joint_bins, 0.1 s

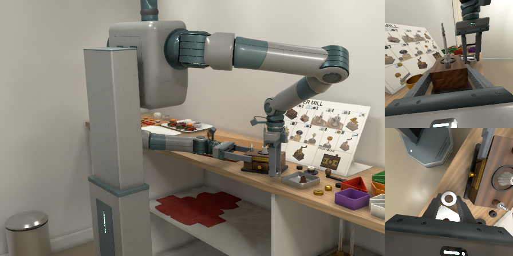R joints 83 46 -124 122 62 -61 -29, 441 -244 39, 0 1 -100, 91 41 0, 47. L joints 7 23 -46 98 109 -21 91, 492 -79 58, 40 -91 -8, -92 -40 0, 100. Torso joints 878. Base. Camera -842 -1400 607, 59 78 -22, 79 -61 -3

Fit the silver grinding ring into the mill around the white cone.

135 128 128 132 134 126 128 68 128 128 128 128 128 128 128 179 128 128 128 128
